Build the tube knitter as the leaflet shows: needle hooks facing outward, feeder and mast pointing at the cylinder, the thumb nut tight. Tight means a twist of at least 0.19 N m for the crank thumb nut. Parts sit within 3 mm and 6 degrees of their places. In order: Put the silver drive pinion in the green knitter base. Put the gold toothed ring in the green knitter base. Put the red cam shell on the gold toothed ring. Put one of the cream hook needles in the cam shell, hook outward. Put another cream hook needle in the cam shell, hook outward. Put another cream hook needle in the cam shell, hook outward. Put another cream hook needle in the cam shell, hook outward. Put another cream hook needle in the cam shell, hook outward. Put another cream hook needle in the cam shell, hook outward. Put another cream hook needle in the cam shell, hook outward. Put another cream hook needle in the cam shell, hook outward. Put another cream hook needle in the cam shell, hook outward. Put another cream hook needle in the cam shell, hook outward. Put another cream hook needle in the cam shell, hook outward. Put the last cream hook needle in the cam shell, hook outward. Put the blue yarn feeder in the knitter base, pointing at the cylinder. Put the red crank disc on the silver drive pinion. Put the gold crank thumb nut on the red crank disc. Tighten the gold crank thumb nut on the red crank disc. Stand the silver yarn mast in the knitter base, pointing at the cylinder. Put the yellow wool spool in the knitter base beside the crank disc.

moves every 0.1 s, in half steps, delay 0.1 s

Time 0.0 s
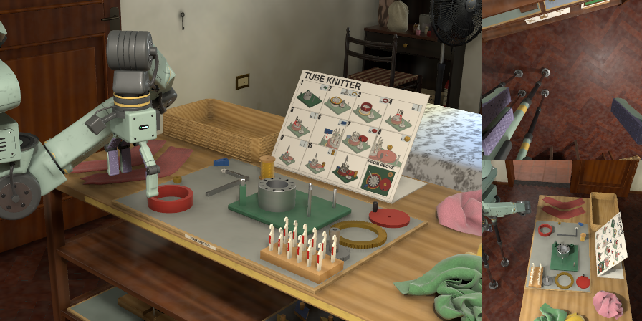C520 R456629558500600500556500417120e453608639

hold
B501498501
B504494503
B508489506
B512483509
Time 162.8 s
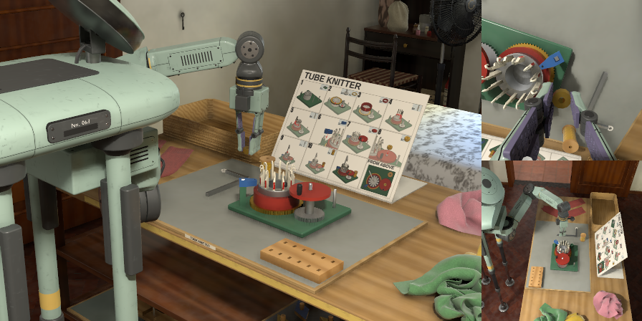C520 R511651679500600500406500534022e421612676

R599484428500410500500e605500519
R599494428498408499500e610502512
R601508427501408498500e609508508
R595524431501412498500e598504497
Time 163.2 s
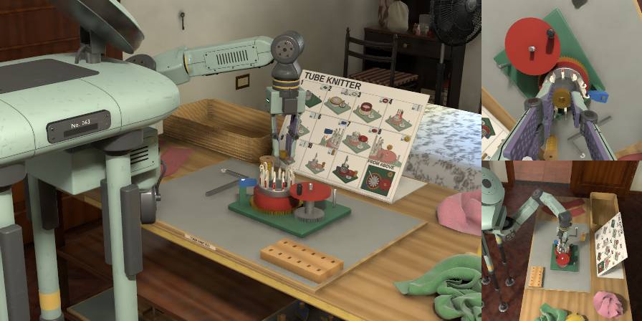C520 R532648663499600500405499469022e444611679

R571546446501438498500e570504494
R543556468501470498500
R519540487499490497500
R505516498
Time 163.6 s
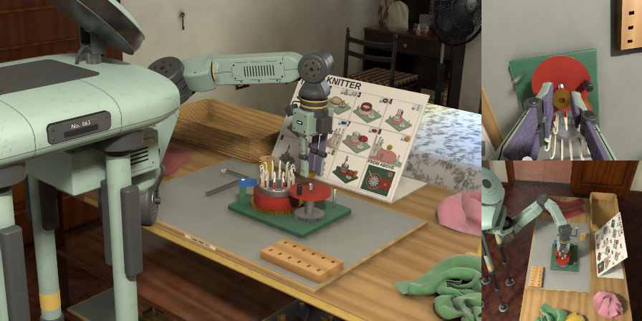C520 R545657653499600501423500436022e460612679

hold
hold
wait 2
R499502502
R499506502
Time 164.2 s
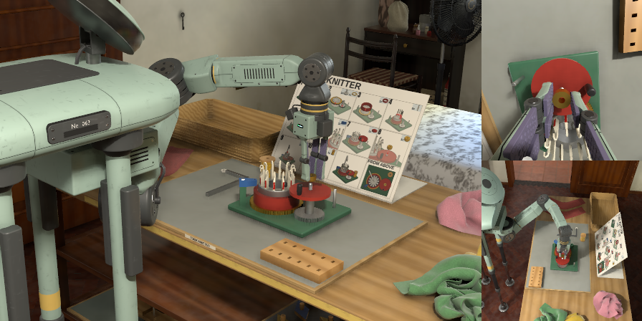C520 R545658653500600500423500436022e460613679

R499510502
R500510500
R500510500
R500510500
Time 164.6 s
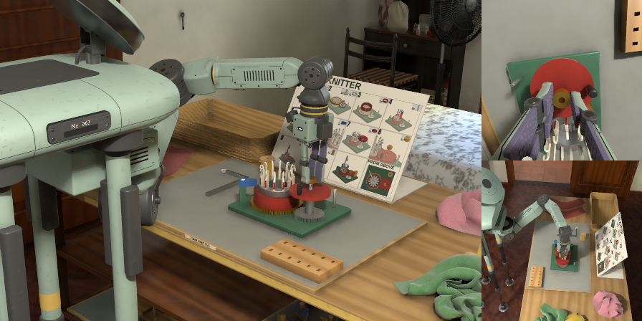C520 R545660653500600500423500436022e460613679

R500508500
R500508500
R500510500
R500510500
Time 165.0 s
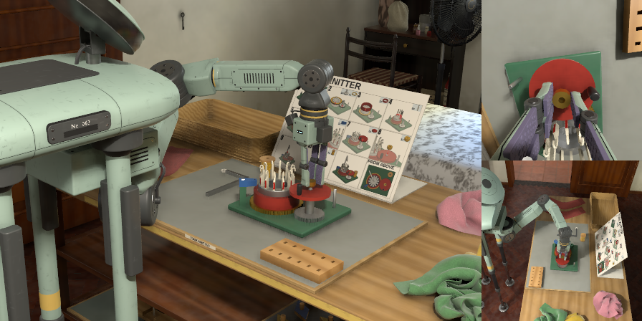C520 R545662653500600500423500436022e460614680

R500506500
hold
hold
R500502500500548500500
R500500500500598500500
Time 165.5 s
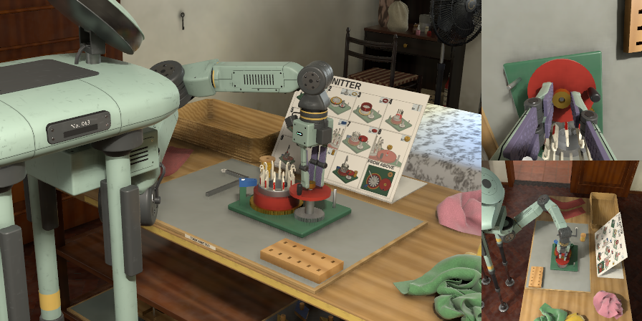C520 R545663653500600500423500436022e460614680

R500500500500620500500
R500500500500622500500e517550518
R500500500500620500500
R500500500500620500500e504516506
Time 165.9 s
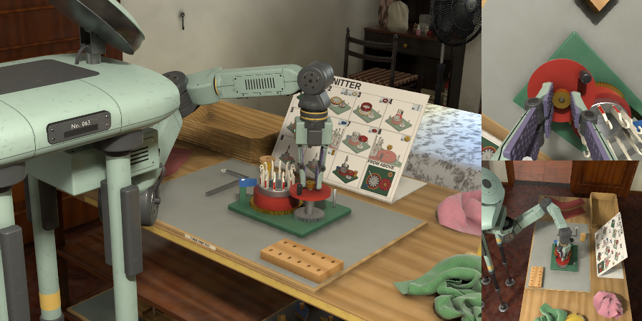C520 R545663653500600500401500511022e463623683

R500500500500620500500
R500500500500618500500e498498499
R500500500500618500500e500500500
R498500499500620500500e496494499
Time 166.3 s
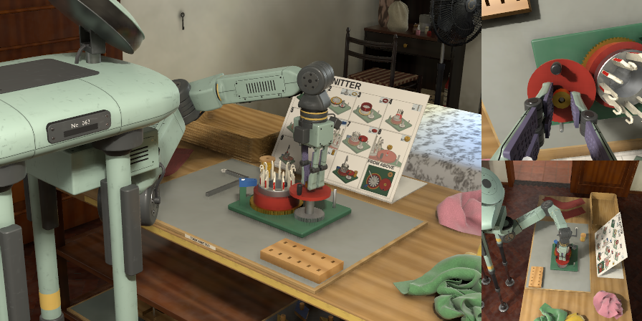C520 R545663653500600500446500584022e464626684

R498500499500620500500e500502500
R497500501500622500500e498496499
R499500502500620500500e502504501
R499500502500620500500e501496498
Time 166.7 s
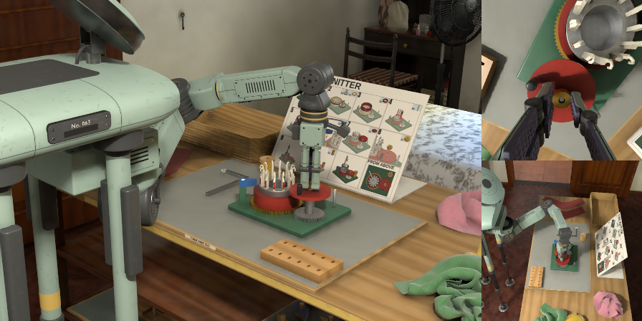C520 R545663653500600500531500595022e464625684

R499500502500622500500e502502501
R499500502502622501500e498494499
R499500502502620501500e502502501
R499500502500620500500e499496497
